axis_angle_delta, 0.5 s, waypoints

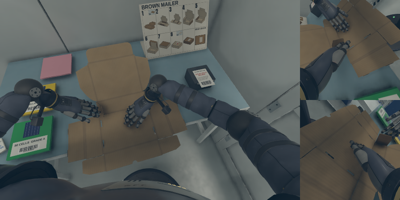R 427 60 813, 13 -19 -97, -49 84 -23, 30, tips 56 104 74, 26 142 99, 4 155 100, -18 145 97, -40 122 85. L 343 370 880, -12 27 -95, -40 87 30, 29, tips 56 -104 74, 27 -143 97, 4 -152 103, -17 -145 98, -40 -121 88. Base. Head 7 58. Camera 115 7 1475, 52 6 -85, 12 -99 0

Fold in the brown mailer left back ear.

right position: 0.1 -0.5 -1.1; rotation: -0.96 -0.27 -0.12 4.9; gripper: 1.4; thumb: 0.1 -0.1 0.0; index: 0.0 0.2 -0.3; middle: -0.3 -2.1 1.7; ring: 0.0 0.0 0.0; little: 0.0 0.0 0.0
left position: 2.5 -6.1 -4.2; rotation: -0.85 0.43 -0.32 0.3; gripper: 3.0; thumb: 0.0 0.0 0.0; index: -0.1 0.1 0.0; middle: 0.0 -0.1 -0.1; ring: 0.0 -0.1 -0.2; little: -0.1 -0.2 -0.3
base: 0.0 0.0 0.0
